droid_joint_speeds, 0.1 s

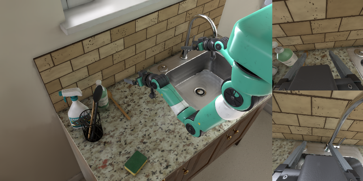R joints 0 13 100 0 -55 0, 535 -200 201, 84 0 -54, 0 -100 0, 80. L joints 0 12 94 0 -49 0, 535 200 173, 84 0 -54, 0 -100 0, 80. Torso joints 554. Base. Camera -165 694 1030, 53 -39 -75, -59 -81 0

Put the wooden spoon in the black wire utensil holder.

[0.00, 0.00, 0.00, 0.00, 0.00, 0.00, 0.00, 0.00, 0.00, 0.00, 0.00, 0.00, 0.00, 0.00, 0.000, 0.000, 0.000, 0.00]
